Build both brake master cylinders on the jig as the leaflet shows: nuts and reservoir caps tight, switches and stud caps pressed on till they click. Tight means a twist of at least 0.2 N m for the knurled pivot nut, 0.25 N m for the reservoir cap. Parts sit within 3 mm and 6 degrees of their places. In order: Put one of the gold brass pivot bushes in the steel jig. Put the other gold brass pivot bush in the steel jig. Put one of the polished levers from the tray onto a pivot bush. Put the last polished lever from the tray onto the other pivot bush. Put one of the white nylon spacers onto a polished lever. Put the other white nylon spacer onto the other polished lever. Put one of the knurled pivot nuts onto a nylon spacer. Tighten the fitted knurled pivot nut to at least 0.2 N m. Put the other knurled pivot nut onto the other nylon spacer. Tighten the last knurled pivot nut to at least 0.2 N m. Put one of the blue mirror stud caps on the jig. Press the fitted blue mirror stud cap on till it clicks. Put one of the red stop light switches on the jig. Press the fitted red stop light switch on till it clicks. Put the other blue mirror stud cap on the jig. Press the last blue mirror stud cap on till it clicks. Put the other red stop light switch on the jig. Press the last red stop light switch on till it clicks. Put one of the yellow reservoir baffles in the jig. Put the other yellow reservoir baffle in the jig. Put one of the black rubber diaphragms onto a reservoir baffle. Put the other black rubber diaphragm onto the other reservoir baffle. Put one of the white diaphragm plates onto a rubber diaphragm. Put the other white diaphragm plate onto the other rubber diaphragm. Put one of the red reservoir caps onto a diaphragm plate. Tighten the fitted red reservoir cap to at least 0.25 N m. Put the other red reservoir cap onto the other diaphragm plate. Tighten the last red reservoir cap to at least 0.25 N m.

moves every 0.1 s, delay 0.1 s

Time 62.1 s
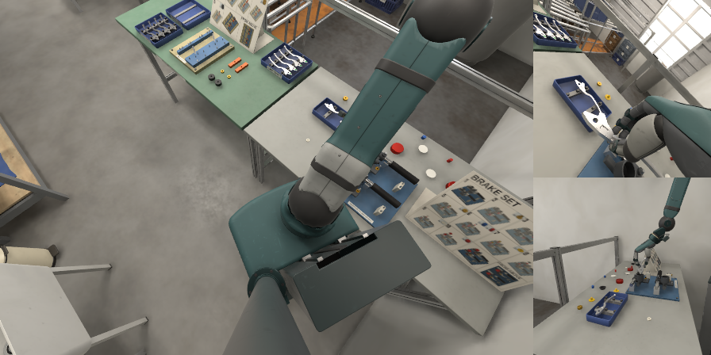C568 R593682378500600500560500580009t515534624i524557625m507558625e559548330 E475568

B430497540
B432497538
B437498534
B442498531
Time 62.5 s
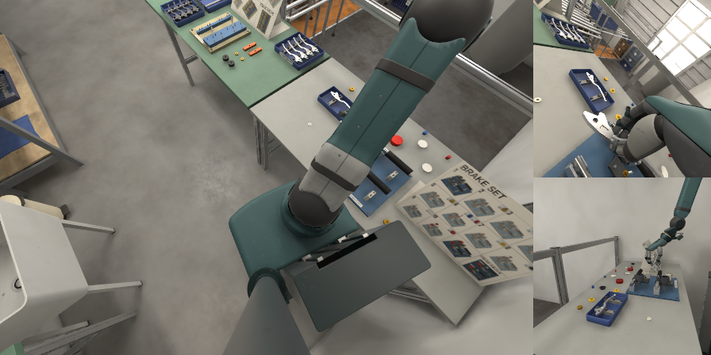C568 R593682378500600500560500580009t515534624i524557625m507558625e560548327 E475568

B448498528
B455499525
B464499519
B474499514
